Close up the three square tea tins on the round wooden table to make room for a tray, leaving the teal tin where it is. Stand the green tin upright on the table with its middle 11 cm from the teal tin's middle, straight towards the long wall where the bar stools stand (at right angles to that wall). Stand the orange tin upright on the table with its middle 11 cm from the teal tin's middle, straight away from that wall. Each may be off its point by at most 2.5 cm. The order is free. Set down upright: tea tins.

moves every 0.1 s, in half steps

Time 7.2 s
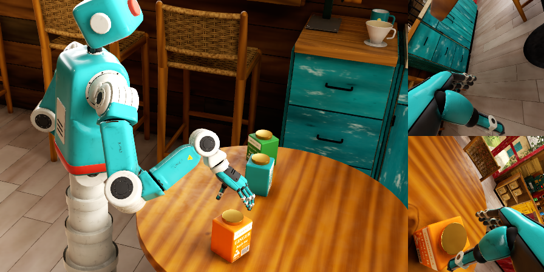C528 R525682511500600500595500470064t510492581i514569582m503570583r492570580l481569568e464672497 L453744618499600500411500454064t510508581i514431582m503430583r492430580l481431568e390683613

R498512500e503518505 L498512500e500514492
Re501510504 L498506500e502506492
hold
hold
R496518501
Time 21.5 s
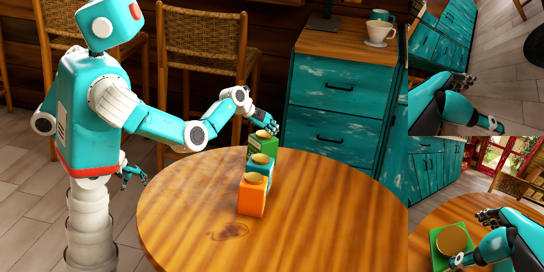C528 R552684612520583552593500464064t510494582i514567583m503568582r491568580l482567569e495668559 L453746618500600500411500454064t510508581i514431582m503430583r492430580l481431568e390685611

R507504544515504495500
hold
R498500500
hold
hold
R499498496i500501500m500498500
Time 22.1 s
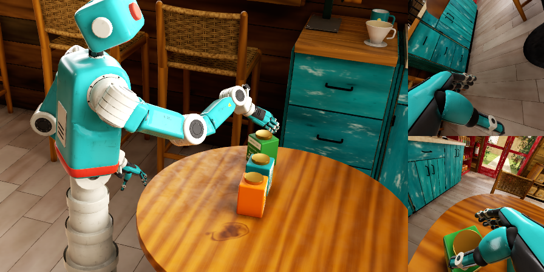C528 R554684618523579557593500462064t510494582i514567583m503568582r491568580l482567569e494665564 L453746618500600500411500454064t510508581i514431582m503430583r492430580l481431568e390685611

Rt500499500i499501500m500488498r500494501l500498501
Ri497501500m500470488r501474495l501483504
Rt500498500i497501500m501465473r502460477l504464495
Ri497501500m502475471r502467465l504462476
Rm501490479l503476468
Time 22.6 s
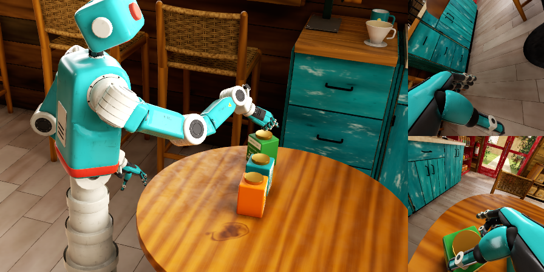C528 R554684618523579557593500462048t510492581i510569582m504530555r493527554l486526557e494665564 L453746618500600500411500454064t510508581i514431582m503430583r492430580l481431568e390685611

Rl500495475
Rm500499497l500501491
Rr500501497l500501496
R497512495m500500499
R497530493
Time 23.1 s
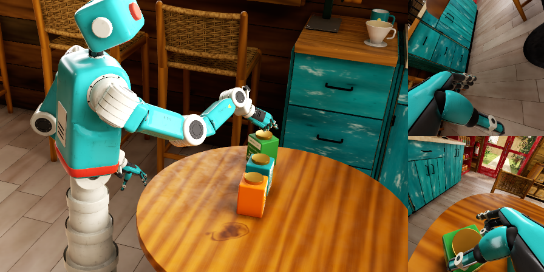C528 R554686618523579557593500462047t510492581i510568582m504529549r494527544l486525540e494665564 L453746618500600500411500454064t510508581i514431582m503430583r492430580l481431568e390685611

R500536492
R497532493
R497524495
R498516498
R498508498
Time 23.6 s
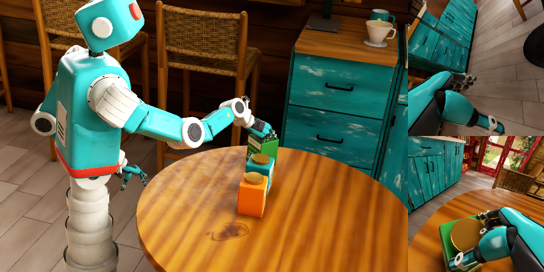C528 R554694617523579557593500462047t510492581i510568582m504529549r494527544l486525539e493667564 L453746618500600500411500454064t510508581i514431582m503430583r492430580l481431568e390685611

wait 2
Rt500508501i500495501
R498498498500498498500i500495501
hold
Rt498507500
Ri500504499
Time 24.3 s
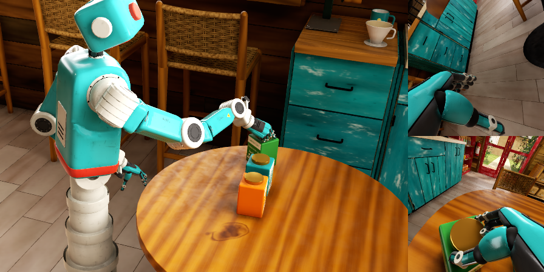C528 R554693617523579557593500463038t512498582i510563584m504529549r494527544l486525539e493667563 L453746618500600500411500454064t510508581i514431582m503430583r492430580l481431568e390685611

hold
Rt498504501i499500500
Rt499514501i500489502m500500499r500500499l500500499
Rt499523499i500479502m500500498r500500498l501500498
R498500498t500526497i501477500
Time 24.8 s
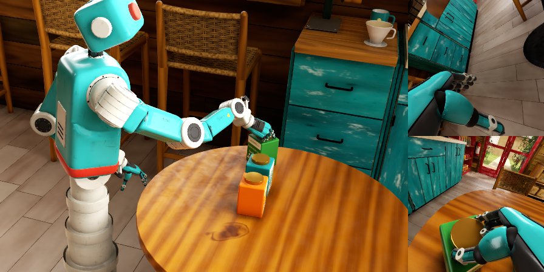C528 R554693617523579557593500463033t512502583i511561584m504529548r494527543l486526539e493667563 L453746618500600500411500454064t510508581i514431582m503430583r492430580l481431568e390685611

Rm500500498r500500498l501500498
Rt500525496m500500498r500500498
R498500498l500500498
R499490494500494502500m500500498r500500498
R500478490500486502500
R501472484500476500500t502523497m500500498r500500498l500500499
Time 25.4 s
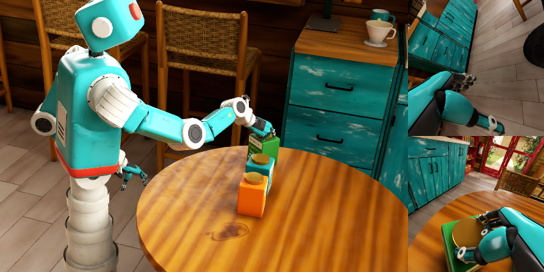C528 R554692617521579558594500466031t510504582i510560584m504529545r494527540l486526536e494668562 L453746618500600500411499454064t510508581i514431582m503430583r492430580l481431568e390685611

R501474478500466498500
R502480472500462498500
R504488468502462500500m500500498r500501499l500501499
R504498468502462500500
R504506472500462500500
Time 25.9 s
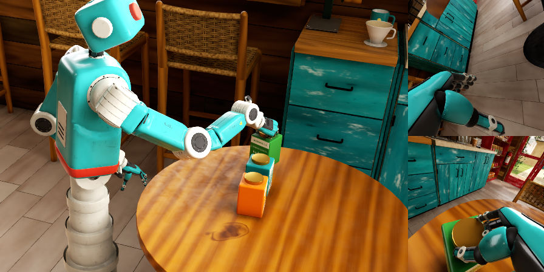C528 R555688611502579562600500497031t511504583i510560584m504529542r494527538l486526534e498669551 L453746618500600500411500454064t510508581i514431582m503430583r492430580l481431568e390685611

R503514476500464500500
R502520482500468500500
R500518488500482500500
R497514493500494500500
R496508497
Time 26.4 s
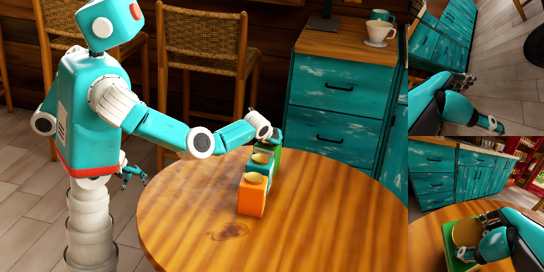C528 R555693606486579560597500523031t511504583i510560584m504529542r494528538l486527534e499667549 L453746618500600500411500454064t510508581i514431582m503430583r492430580l481431568e390685611

hold
R496500499
Rt502523497m500501500r499501499l500501500
Rt502517498i500485500
Rt501506500i500495501m501500500r500500499l500500499
R496500499500502500500t500499500i500501500m500499500r501499500l500499500
Rt500497500i500502499
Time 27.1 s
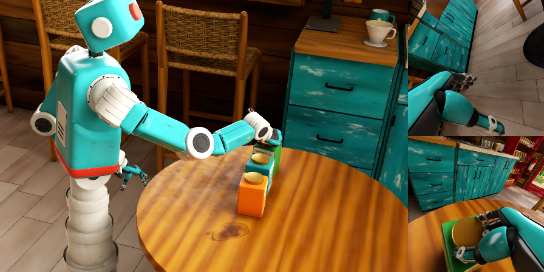C528 R555693606486579560598500522034t512503583i511563584m504529542r494528537l486527534e499667549 L453746618500600500411500454064t510508581i514431582m503430583r492430580l481431568e390685611

Rt500497500r500500501
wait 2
R496500499
R496496499
R494478499i499501500
R491456496
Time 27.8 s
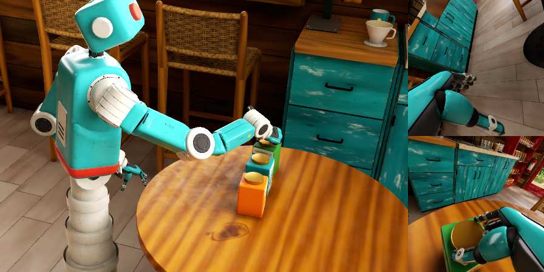C528 R555690606486579560598500522036t512500583i510562584m504529542r494528538l486526534e499667548 L453746618500600500411500454064t510508581i514431582m503430583r492430580l481431568e390685611

R480434488t500498500m500500501l500500501
R468422477t499495500i500502500m500500504r500499503e508496461
R452424468i500503499m500500505l500500503e504500450
R441438461t499496499i500504499
R439458459m500500504l500500501
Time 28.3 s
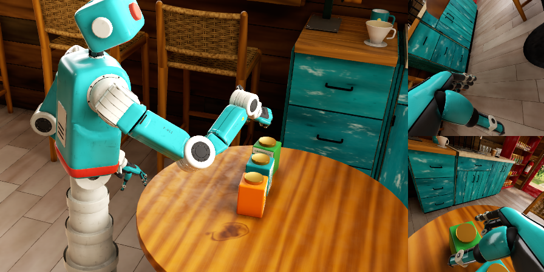C528 R544672598487579560598500522042t511495582i510565583m504529546r494527541l486526537e500668537 L453746618500600500411500454064t510508581i514431582m503430583r492430580l481431568e390685611

R446478464t499499500r500500503l501500503
R468492479
hold
Rl500500501
hold
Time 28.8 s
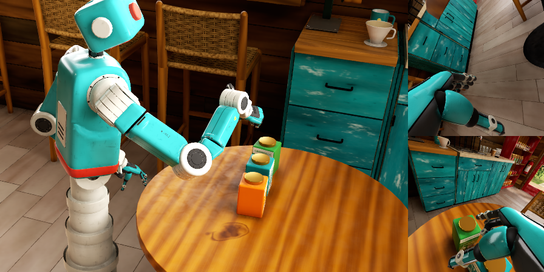C528 R539671595486579560598500522044t510494582i510567583m504529549r494527544l486526539e498669531 L453746618499600500411500454064t510508581i514431582m503430583r492430580l481431568e390685611

hold
hold
hold
R498498500
hold
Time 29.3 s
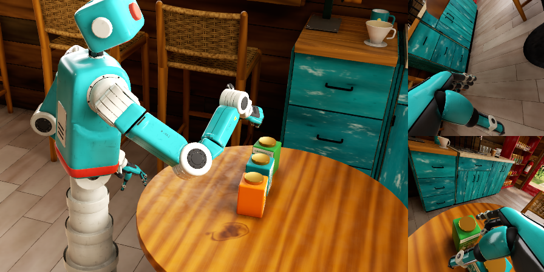C528 R539671595486579560598500522044t510494582i510567583m504529549r494527544l486526540e498669531 L453746618500600500411500454064t510508581i514431582m503430583r492430580l481431568e390685611

done
